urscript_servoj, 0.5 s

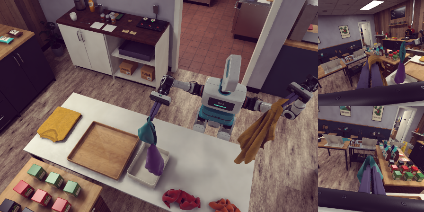R joints 137 43 -93 61 79 -68 24, 666 -386 636, 93 -9 -36, -10 -100 0, 5. L joints 136 49 -43 66 97 -93 4, 417 304 782, 80 -58 -14, -58 -81 0, 4. Torso joints 330. Base. Camera 1392 -44 1721, -59 -23 -77, -36 93 -1
servoj([2.3843, 0.7496, -1.6275, 1.0714, 1.3739, -1.1883, 0.4237]) # right
rq_move(246) # right
servoj([2.3702, 0.8476, -0.7453, 1.1434, 1.6880, -1.6268, 0.0624]) # left
rq_move(248) # left
set_torso([0.330])
set_base([0.000, 0.000, 0.0000])

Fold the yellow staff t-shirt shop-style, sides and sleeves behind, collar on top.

servoj([2.3217, 0.8517, -1.6869, 1.2415, 1.3994, -1.1974, 0.4984]) # right
rq_move(242) # right
servoj([2.3716, 0.8469, -0.7455, 1.1435, 1.6862, -1.6255, 0.0643]) # left
rq_move(255) # left
set_base([0.000, 0.000, -0.0003])
